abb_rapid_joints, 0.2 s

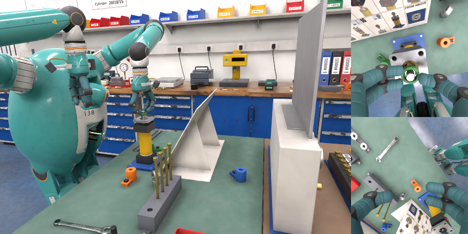R joints 89 89 -54 127 115 -99 -81, 322 -274 307, 0 0 -100, -81 59 0, 48, tips 0 -33 130, 12 32 131, -12 32 131. L joints 121 40 -97 107 -67 69 -20, 369 3 217, 0 0 -100, -25 -97 0, 21, tips 0 22 130, 12 -16 131, -12 -17 131. Torso joints 484. Base. Camera 816 -850 457, -33 91 -26, 94 33 -4
T_ROB_R: MoveAbsJ [89.2,89.5,-53.5,127.1,114.6,-99.3,-81.5], vmax, fine, tool0;
T_ROB_R: g_MoveTo 47.6;
T_ROB_R: Set_thumb [0.0,-33.0,129.8];
T_ROB_R: Set_index [11.5,31.7,130.8];
T_ROB_R: Set_middle [-11.5,31.7,131.0];
T_ROB_L: MoveAbsJ [121.2,40.1,-96.9,107.4,-66.9,69.1,-20.1], vmax, fine, tool0;
T_ROB_L: g_MoveTo 21.1;
T_ROB_L: Set_thumb [0.0,21.8,130.1];
T_ROB_L: Set_index [11.5,-16.3,131.1];
T_ROB_L: Set_middle [-11.5,-16.6,131.2];
Set_torso [483.6];
Set_base [0.0,0.0,0.0];

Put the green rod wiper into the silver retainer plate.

T_ROB_R: g_MoveTo 47.5;
T_ROB_R: Set_thumb [0.0,-32.8,129.8];
T_ROB_R: Set_index [11.5,31.8,130.8];
T_ROB_R: Set_middle [-11.5,31.8,130.9];
T_ROB_L: MoveAbsJ [120.8,39.9,-97.2,107.5,-67.5,68.6,-19.8], vmax, fine, tool0;
T_ROB_L: g_MoveTo 6.2;
T_ROB_L: Set_thumb [0.0,14.1,126.7];
T_ROB_L: Set_index [11.5,-10.2,128.4];
T_ROB_L: Set_middle [-11.5,-9.8,128.0];
